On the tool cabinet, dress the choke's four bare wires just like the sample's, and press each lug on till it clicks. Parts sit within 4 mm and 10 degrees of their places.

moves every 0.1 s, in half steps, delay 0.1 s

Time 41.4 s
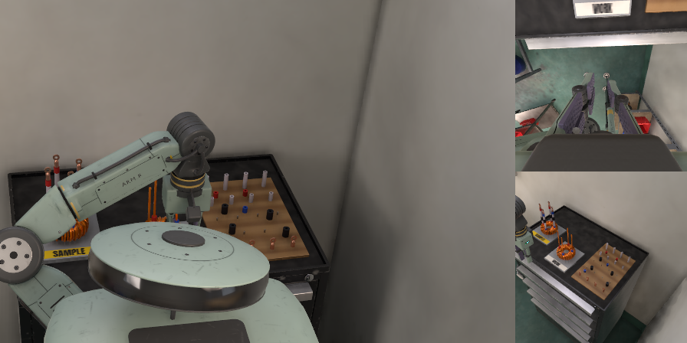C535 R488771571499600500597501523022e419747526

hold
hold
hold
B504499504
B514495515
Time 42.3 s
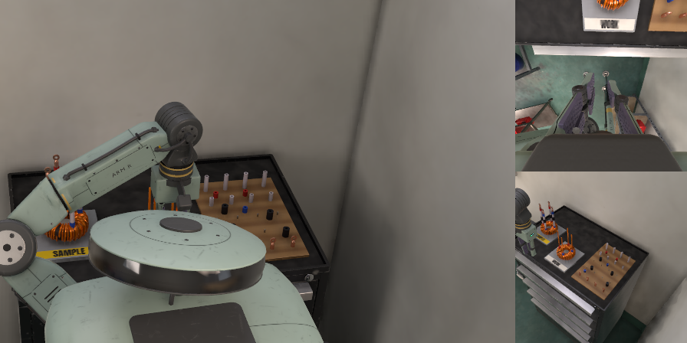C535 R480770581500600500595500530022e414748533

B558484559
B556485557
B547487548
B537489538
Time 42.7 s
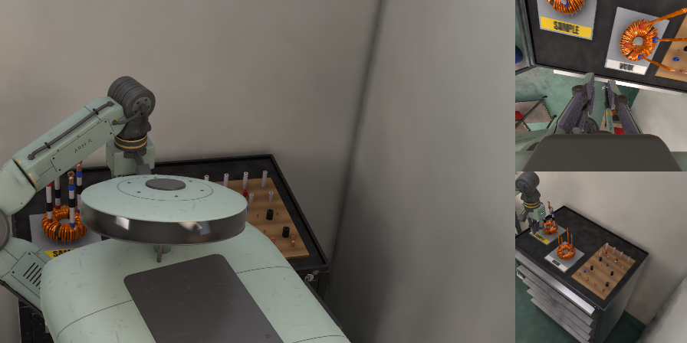C535 R459770599500600500589500545022e399748542

B523493525
B509497511
B498497504
B492493505
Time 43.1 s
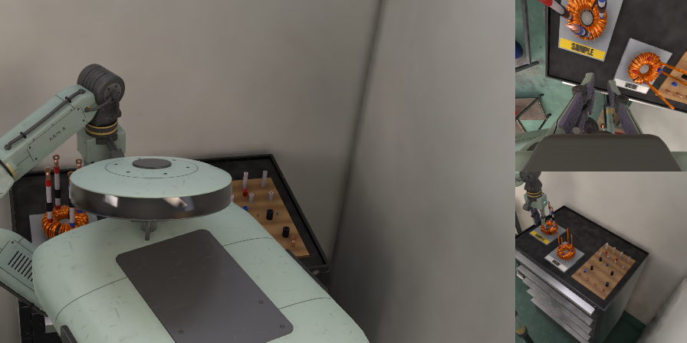C535 R443771609500600500584500554022e392748546

B489487511
B486481517
B483475521
B479470525
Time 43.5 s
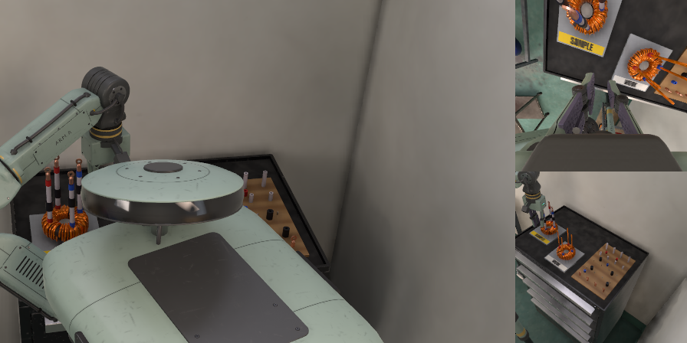C535 R447770606500600500583500556022e397748541

B477466528
B474462531
B472460534
B471459535
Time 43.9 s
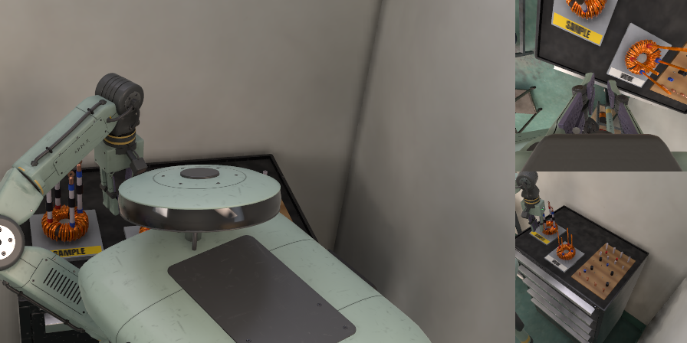C535 R455770601500600500578500563022e410748532

B469457537
B468456537
B469456537
B470457536
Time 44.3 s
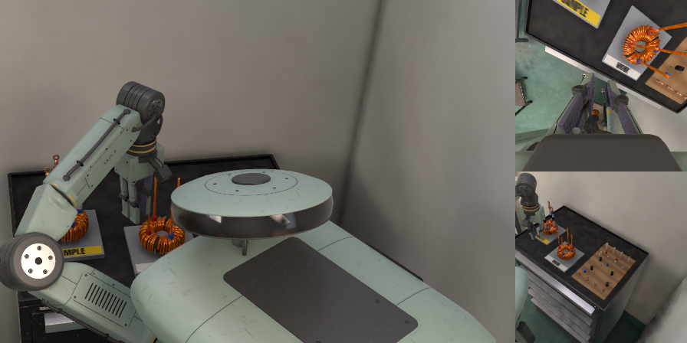C535 R465770595500600500571500571022e428748522

B471459535
B474463531
B476466528
B478469526
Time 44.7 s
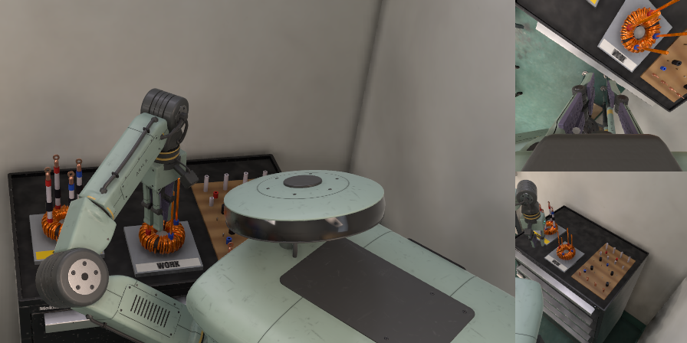C535 R476770590500600500563500578022e447748514

B481474523
R500500500 B485479518
B489485513
B493491508
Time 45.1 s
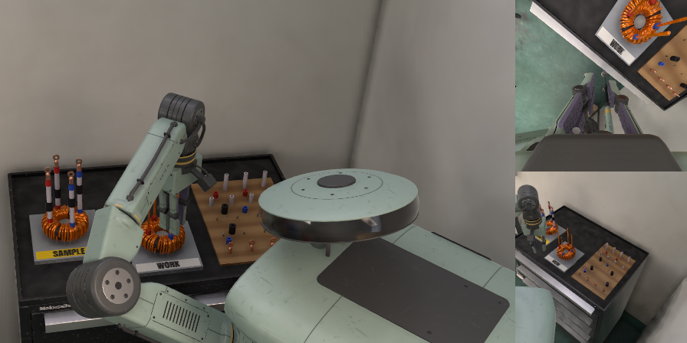C535 R484770588500600500558500582022e459748510

hold
hold
hold
hold
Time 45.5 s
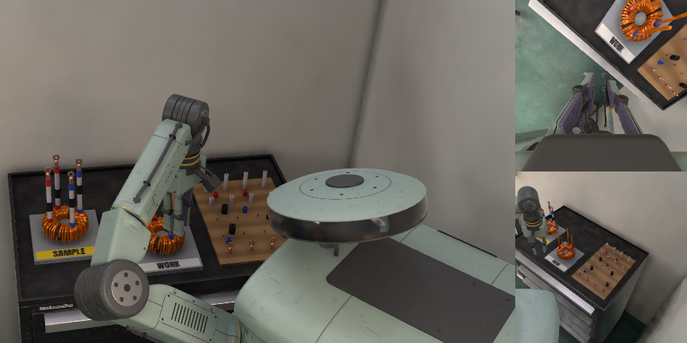C535 R485770588500600500556500583022e462748510

hold
hold
hold
R522508516500502500500
